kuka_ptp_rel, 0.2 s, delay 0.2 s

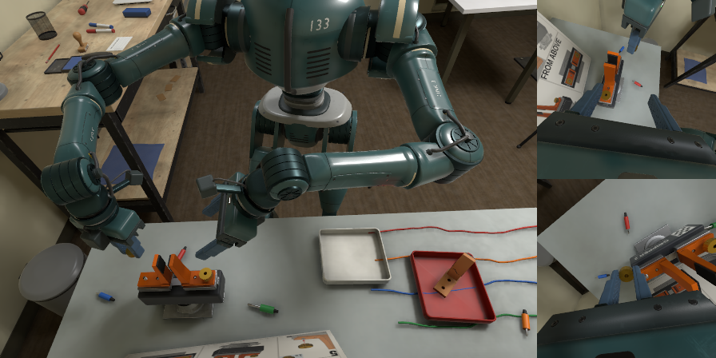R joints 86 35 -83 69 -93 91 -143, 578 -228 958, 1 4 -100, 4 100 4, 23. L joints 76 21 -71 87 -94 60 -15, 535 -65 1020, 19 -68 -71, -96 -27 0, 80. Torso joints 396. Base. Camera 780 153 1502, -61 -22 -76, -27 96 -7

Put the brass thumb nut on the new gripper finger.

R: PTP_REL {A1 0.27, A2 -2.45, A3 -0.06, A4 -3.17, A5 -0.18, A6 -0.11, A7 -1.16}
R: GRIP(0.0)
